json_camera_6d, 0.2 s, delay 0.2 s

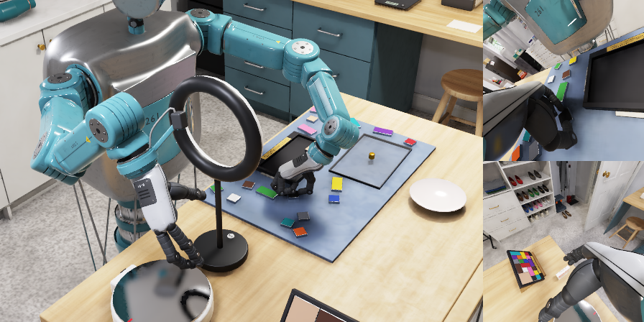R -72 108 1045, 57 43 70, -5 87 -49, 96, tips 15 -12 123, 21 106 124, 4 106 125. L 130 90 1629, 1 82 57, 99 -7 9, 13, tips 17 -26 106, 18 -65 108, 6 -44 74. Base. Camera 1010, -1 -82 -57
{"right": {"position": [-0.072, 0.108, 1.045], "rotation": [0.819, -0.249, -0.517, -0.045, 0.870, -0.491], "gripper": 0.096, "thumb": [0.015, -0.012, 0.123], "index": [0.021, 0.106, 0.124], "middle": [0.004, 0.106, 0.125]}, "left": {"position": [0.130, 0.090, 1.629], "rotation": [-0.112, -0.567, 0.816, 0.994, -0.071, 0.087], "gripper": 0.013, "thumb": [0.017, -0.026, 0.106], "index": [0.018, -0.065, 0.108], "middle": [0.006, -0.044, 0.074]}, "base": [0.000, 0.000, 0.000]}

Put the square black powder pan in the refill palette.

{"right": {"position": [-0.071, 0.108, 1.045], "rotation": [0.819, -0.249, -0.516, -0.045, 0.870, -0.491], "gripper": 0.096, "thumb": [0.015, -0.012, 0.123], "index": [0.021, 0.106, 0.124], "middle": [0.004, 0.106, 0.125]}, "left": {"position": [0.132, 0.065, 1.626], "rotation": [-0.164, -0.566, 0.808, 0.986, -0.100, 0.130], "gripper": 0.000, "thumb": [0.017, -0.033, 0.104], "index": [0.019, -0.059, 0.105], "middle": [0.006, -0.044, 0.069]}, "base": [0.000, 0.000, 0.000]}
